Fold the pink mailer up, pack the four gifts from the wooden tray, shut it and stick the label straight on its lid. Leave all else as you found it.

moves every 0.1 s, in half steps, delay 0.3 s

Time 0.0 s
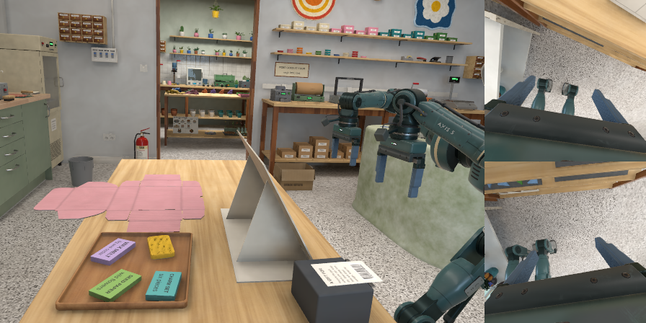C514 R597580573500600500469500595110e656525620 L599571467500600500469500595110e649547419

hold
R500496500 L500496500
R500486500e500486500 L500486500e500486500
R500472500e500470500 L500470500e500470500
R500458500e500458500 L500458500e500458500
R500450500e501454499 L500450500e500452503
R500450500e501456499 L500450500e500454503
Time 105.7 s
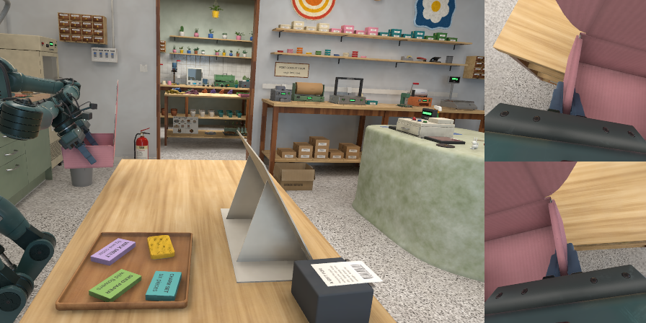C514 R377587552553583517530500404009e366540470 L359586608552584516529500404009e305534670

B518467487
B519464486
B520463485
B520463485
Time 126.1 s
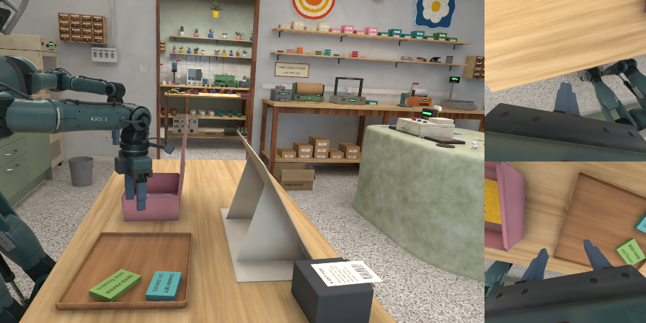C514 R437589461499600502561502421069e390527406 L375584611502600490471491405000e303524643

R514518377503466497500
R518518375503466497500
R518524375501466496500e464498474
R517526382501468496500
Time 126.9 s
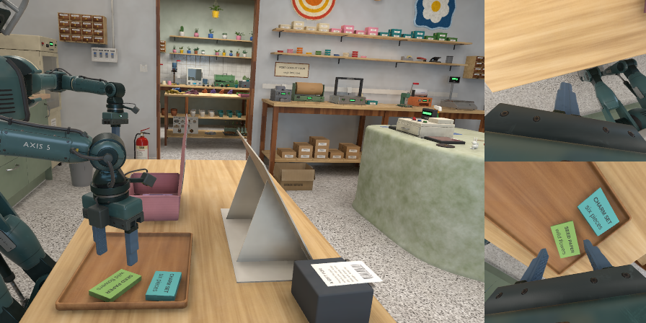C514 R443598410503600506591500458069e370528387 L375584611502600490471491405000e303524643

hold
hold
R497526506499500501503
R492554509
R492560506500500500495
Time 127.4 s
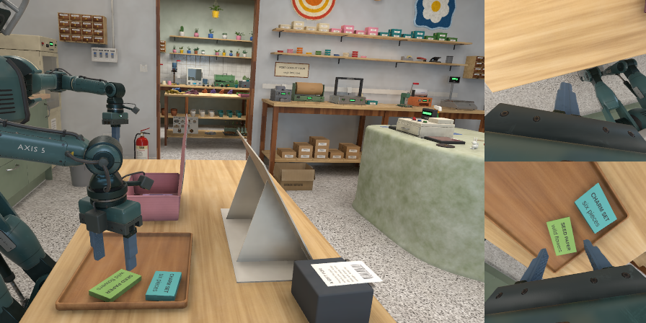C514 R443598409503600506591499459069e369528387 L375584611502600490471491405000e303524643

R494548500
R499532499
R500522500
R501510501
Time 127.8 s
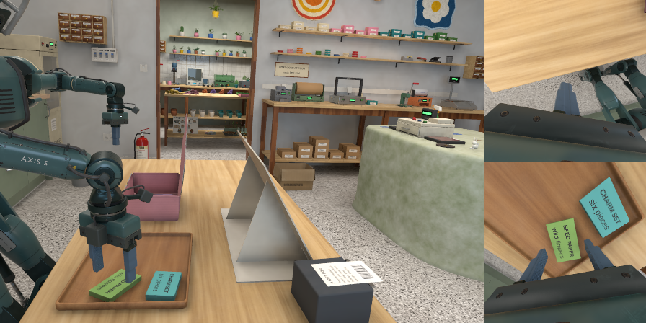C514 R442607410503600505591500459069e370530388 L375584611502600490471491405000e303524643

hold
hold
R500500500500500500486
hold
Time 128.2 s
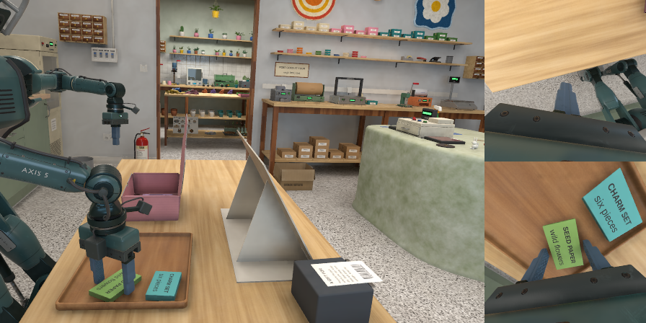C514 R441612410503600506591499459067e371532388 L375584611502600490471491405000e303524643

hold
hold
R500500500500500500490
R500500500500500500490
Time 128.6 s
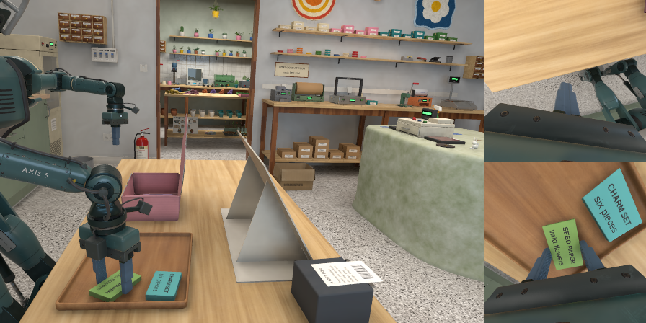C514 R442612410503600506591499459055e371532388 L375584611502600490471491405000e303524643

R501496501500500500490
R501480501
R501462501
R500440500
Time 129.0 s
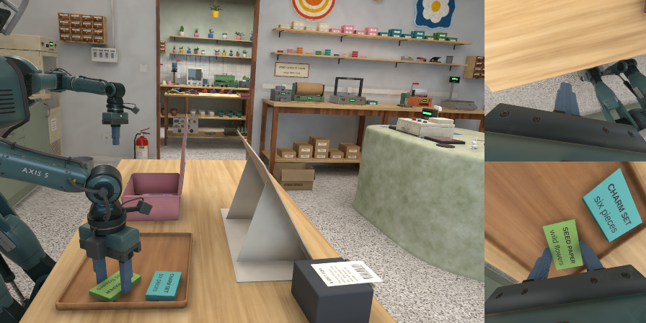C514 R442612410503600506591499459053e371532388 L375584611502600490471491405000e303524643

R500430500
R500450500
hold
hold
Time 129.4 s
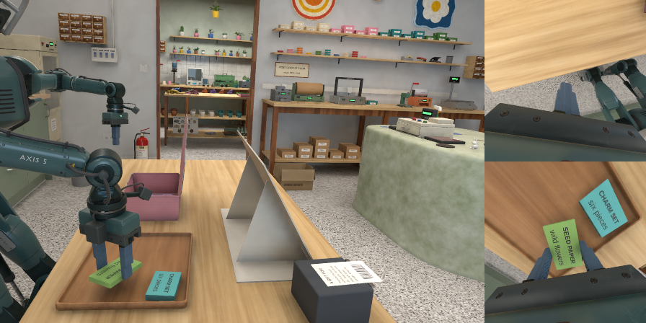C514 R442602410503600505591499459053e369530387 L375584611502600490471491405000e303524643

hold
hold
R495492551500512500500e513492507
R490484602500524500500e524490515
R489480626500528500500
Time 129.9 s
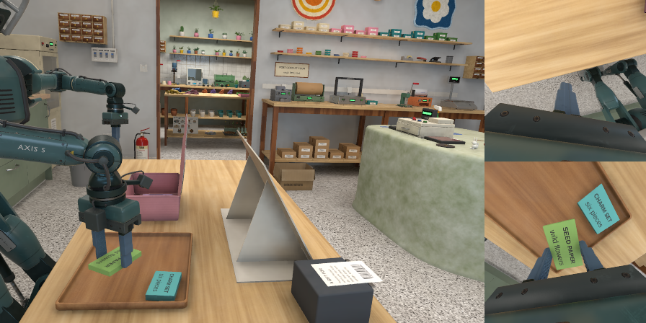C514 R442598410503600506591499459053e369528387 L375584611502600490471491405000e303524643

R488482625501528501500
R486482623501528501500
R485480625500528500500
R486482623500528500500e553496551
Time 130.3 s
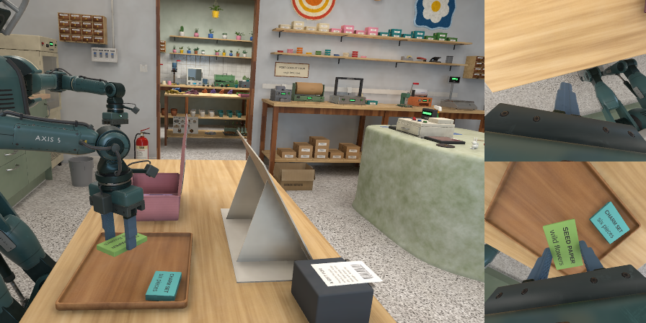C514 R440595428504600505585499447053e373527389 L375584611502600490471491405000e303524643

R491484622500528500500e555494559
R492488620501528501500e556498568
R491492622501528501500e554500574
R488498622501528499500e549500578
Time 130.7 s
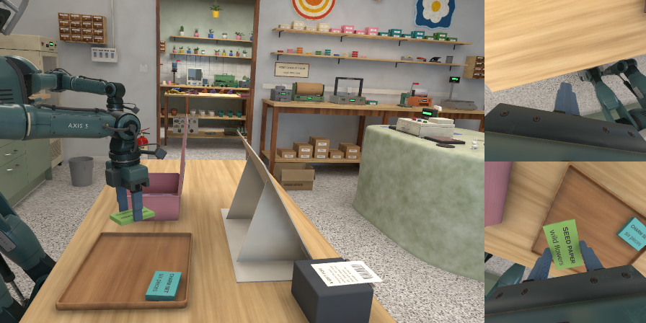C514 R438591454505600504572499431053e383527398 L375584611502600490471491405000e303524643

R488502625501528499500e548502591
R488500636500530500500
R488498647500532500500
R487498654500534500500
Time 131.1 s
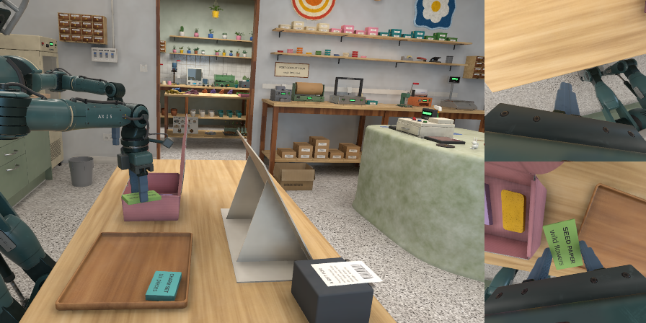C514 R436589481505600503556499417053e395527414 L375584611502600490471491405000e304524643

R487498652501534499500e518502643
R491498630501530499500e505498627
R496502602501524499500e496502605
R504520565501514499500e493512571
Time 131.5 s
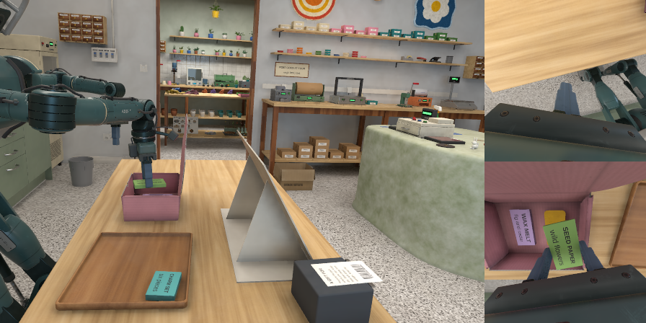C514 R434589512505600501535499406053e404528441 L375584611502600490471491405000e304524643

R509542534
R509566514
R504580504
R503570500
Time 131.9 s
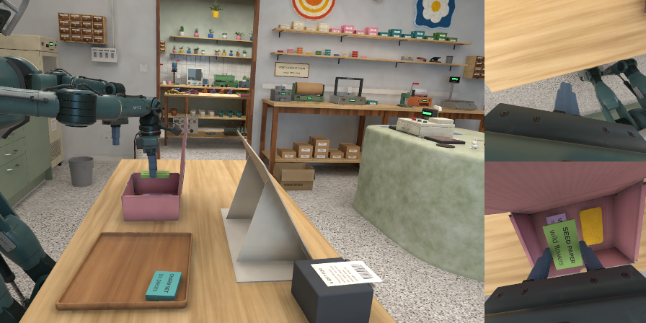C514 R432591534506600500518499402053e404529464 L375584611502600490471491405000e303524643

R503548500500500500507
R501526501
R501512501500502500514
R501504499501500499512
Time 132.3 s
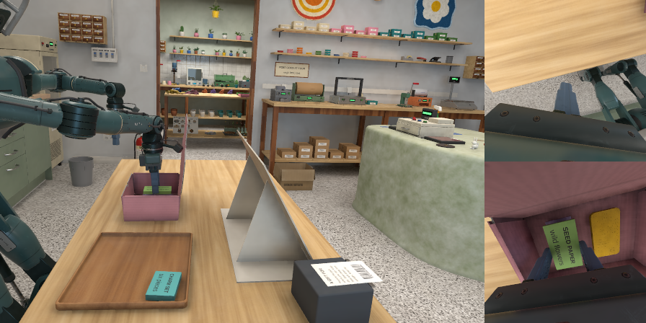C514 R434606536506600500518499402053e402537467 L375584611502600490471491405000e303524643

hold
R500500500500500500500
hold
hold
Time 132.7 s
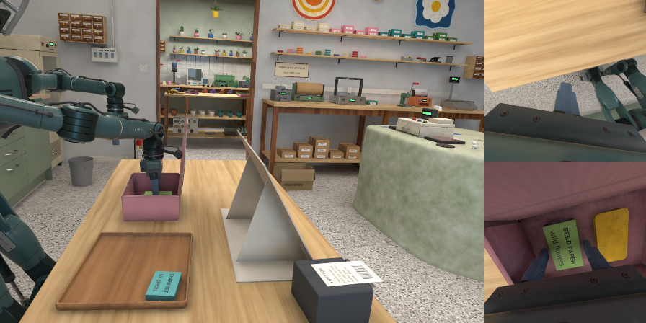C514 R434609536506600501517499401067e401539468 L375584611502600490471491405000e303524643

hold
R499462499
R497424497e510458484
R493406490e512444479
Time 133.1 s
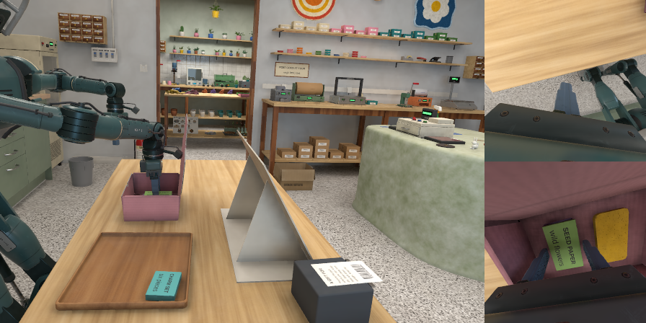C514 R434609537506600501517499401065e401540468 L375584611502600490471491405000e303524643

R488412478500496500500
R491444446499486501500
R496478412497476503500
R504496378496464504500
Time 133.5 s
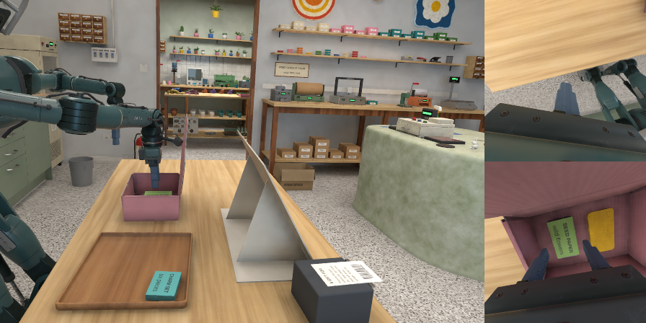C514 R433596536507600501517500402065e403532465 L375584611502600490471491405000e303524643

R509498356496454504500e491488369
R516500343496450504500
R524502343496450504503
R530502354496454504500
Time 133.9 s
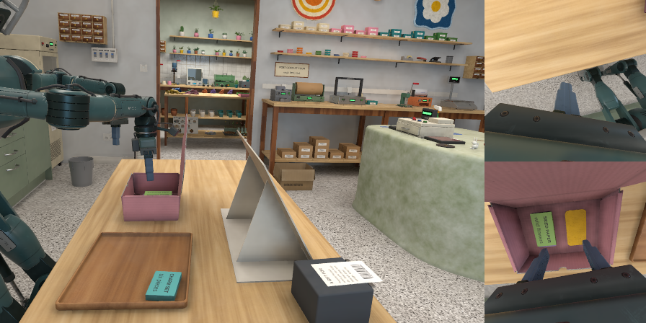C514 R432589518505600500534498406065e405528447 L375584611502600490471491405000e303524643

R535504367496458504500e466492420
R538506375496460504500
R540506375494462503500
R542510373494462503500
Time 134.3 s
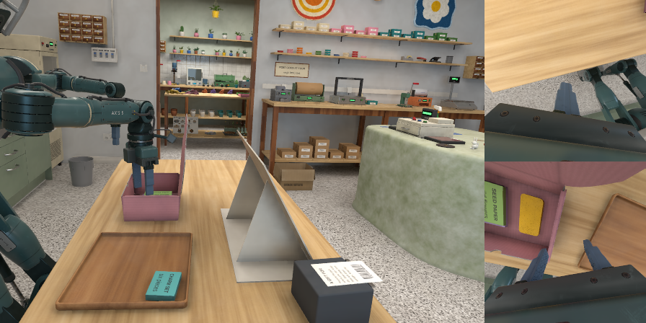C514 R436589485503600499565498424068e398527420 L375584611502600490471491405000e303524643

R545510376496460501500
R545514379496458501500e477500469
R546518380496458501500e486498480
R552522380496460504500
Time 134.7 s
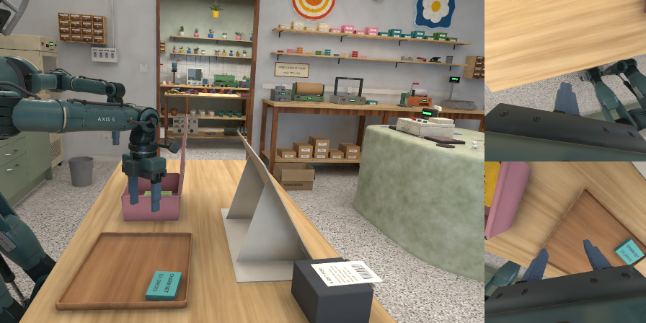C514 R445590458501600497584498446068e391527407 L375584611502600490471491405000e303524643

R559524385497460503500
R559522396496460501500
R559520404494462500500
R544516434497472500500
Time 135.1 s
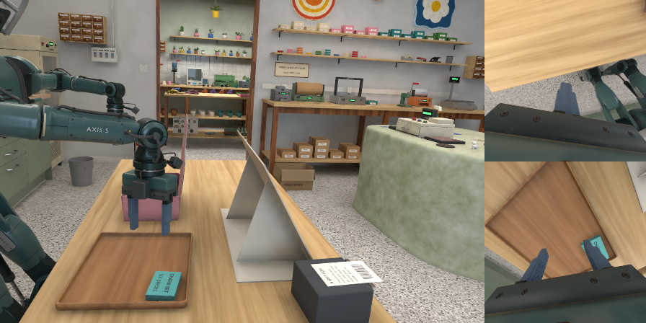C514 R455594432500600495596499474068e387527403 L375584611502600490471491405000e303524643

R521508473
hold
hold
R500504500499500499503
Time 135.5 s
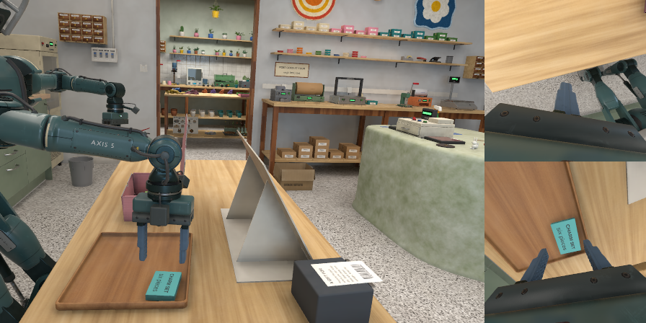C514 R466598412499600493600500499068e392531410 L375584611502600490471491405000e303524643

R499530499
R497556497500500500496
R499558499
R499546501
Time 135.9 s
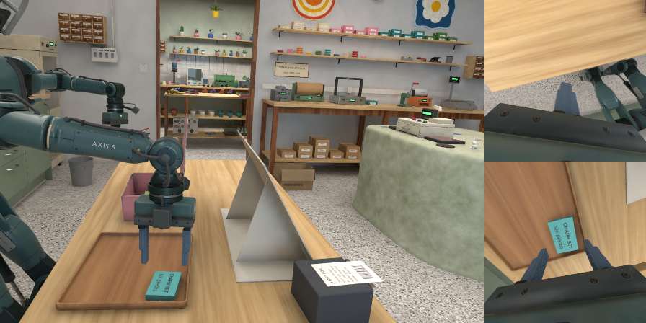C514 R466598412500600493600500501071e392531410 L375584611502600490471491405000e303524643

R499532501
R500520500
R499510501
hold
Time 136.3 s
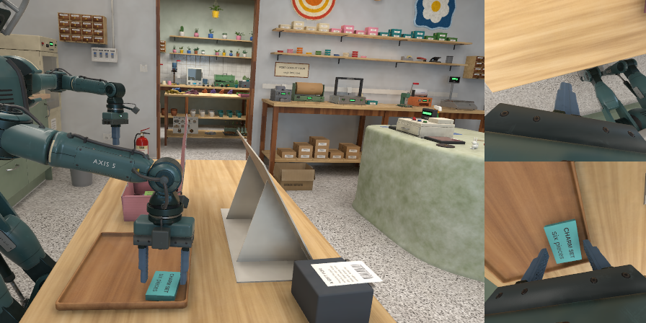C514 R466609411500600493600500501067e393536412 L375584611502600490471491405000e303524643

R500500500
R500500500500500500485
hold
hold
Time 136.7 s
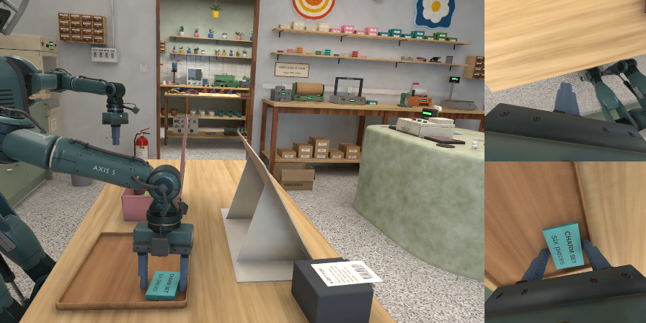C514 R466612411500600493600500501067e393538413 L375584611502600490471491405000e303524643

hold
R500500500500502500490
R500500500500500500490
R500496500500500500490e503490500
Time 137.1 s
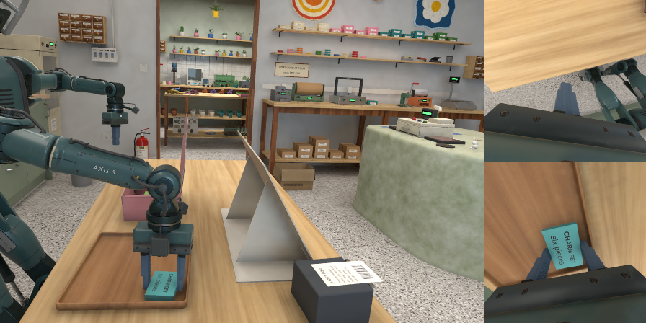C514 R466612411500600493600500501055e393538413 L375584611502600490471491405000e303524643

R500482500
R500462500
R499438501
R499426501
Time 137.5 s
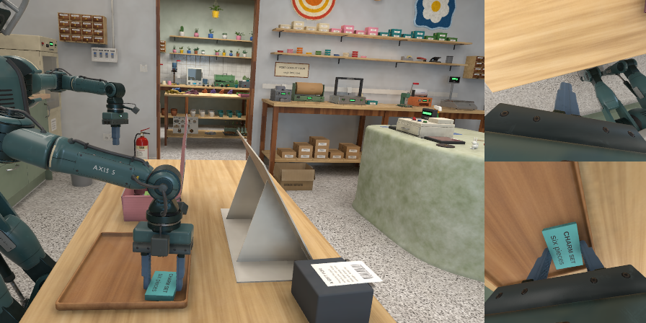C514 R466612411500600493600500500054e393537413 L375584611502600490471491405000e303524643

R500448500
hold
R500500500
hold
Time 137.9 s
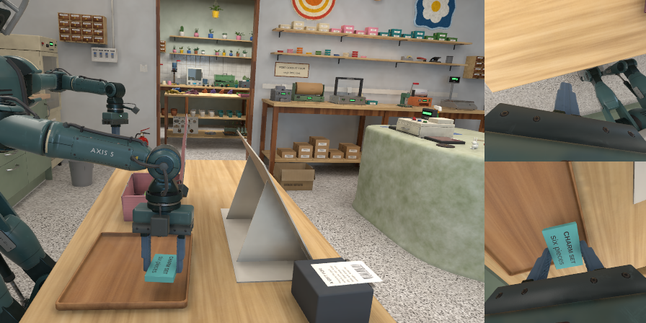C514 R465600412500600493600500500054e391531409 L375584611502600490471491405000e303524643

R494498509500502500500
R474490544500520500500
R452480587500538500500
R442476611500546500500e490482482
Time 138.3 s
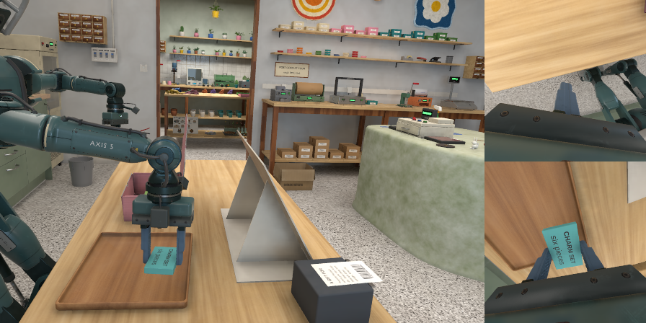C514 R466598412500600493600500500054e391530409 L375584611502600490471491405000e303524643

R442480617500546500500e499482496
R447484615500546503500
R449488615501546501500
R455490615501546501500
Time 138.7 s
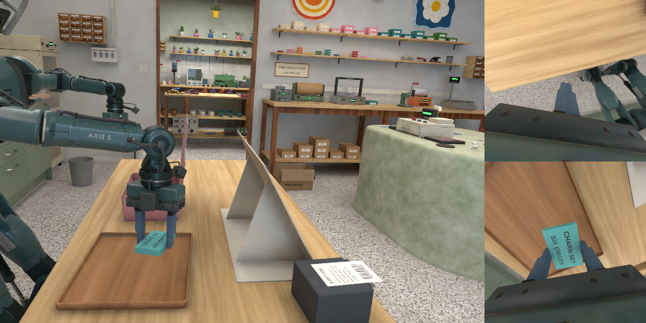C514 R457595427499600492597499477054e388528404 L375584611502600490471491405000e303524643

R458492615501546501500
R462490614501544501500e530498549
R465490611500544500500e529494550
R468494611500544500500e529496559 Le500502500
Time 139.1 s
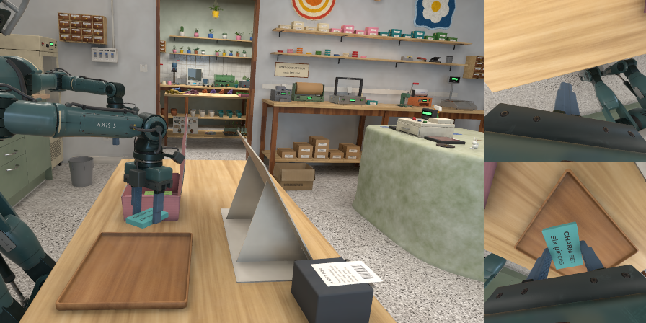C514 R447592452497600493584499446054e391527408 L375584611502600490471491405000e303524643

R469498615500544500500e529504567
R474498622501546501500e528504577
R478504626500550500500e525510589
R491502630500550500500e523510606
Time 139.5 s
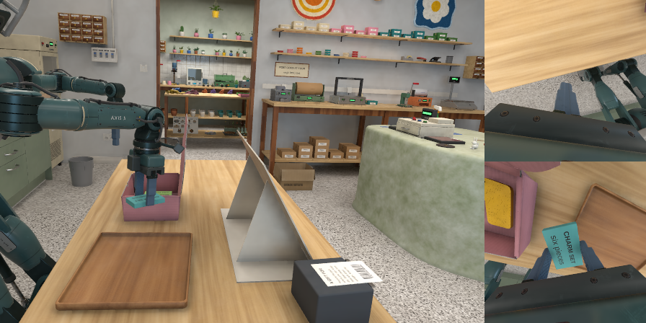C514 R439590476495600494562499422054e397527419 L375584611502600490471491405000e303525643

R501508623501546499500e516510607
R510528585501530499500e505514578
R513550541501512499500
R513564513
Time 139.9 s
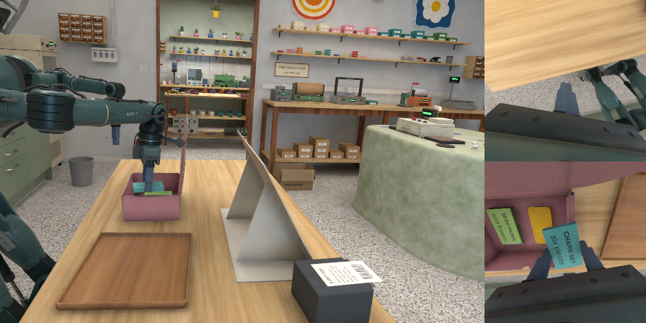C514 R435590503492600496530499405054e404528439 L375584611502600490471491405000e304524643

R506570503
R503560500
R501542499500500500506
R501524499
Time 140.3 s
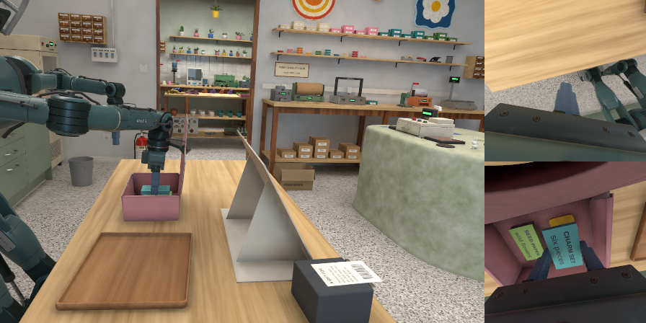C514 R437600515492600498517499401054e404533452 L375584611502600490471491405000e303524643

R500510500500500500514
R500504500501500499511
hold
hold
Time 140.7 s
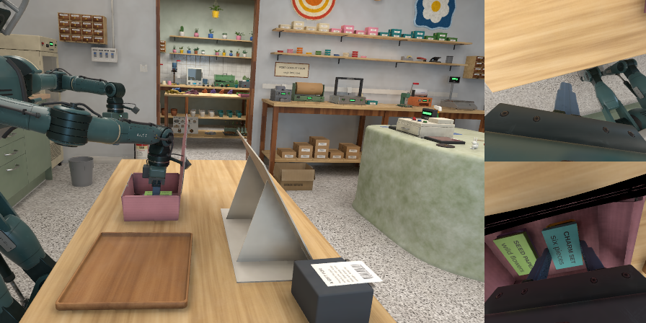C514 R438609515492600498517499401054e403538454 L375584611502600490471491405000e303524643

hold
hold
R500480497 L531504463501490490514
R498456493 L561508425503482480510
R498432493e507460484 L573508407501480476500e576502502
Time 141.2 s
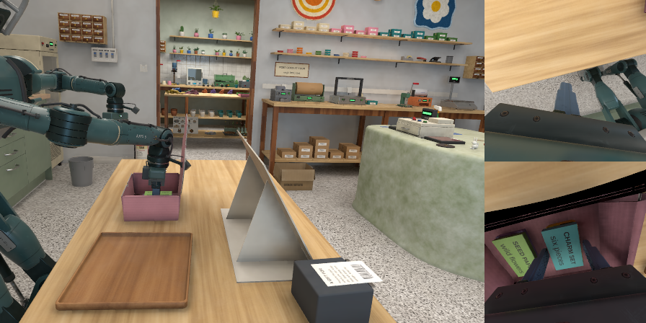C514 R437610515493600499517500401065e403539453 L375584611502600490471491405000e303524643

R497420494497500500500e505454489 L573508407501480476515
R493428493e504458487 L575508411502478475500
R491450489500500497486e501470476 L575508414502478475519
R493474479504500487500e499482458 L575508411502478475500
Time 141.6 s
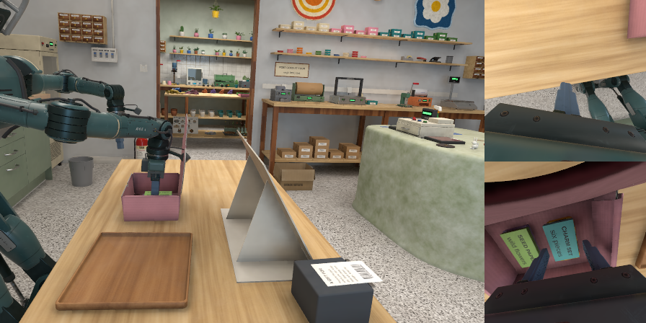C514 R437601514493600499517500401065e404534451 L386585598514599492480495402000e314525642

R492490470505500474480 L572506408502480475506
R492500456506500459500 L575506408502480475500
R492500448509500448488 L578504411502478475505
R492502436512500436500 L575508411501478476500
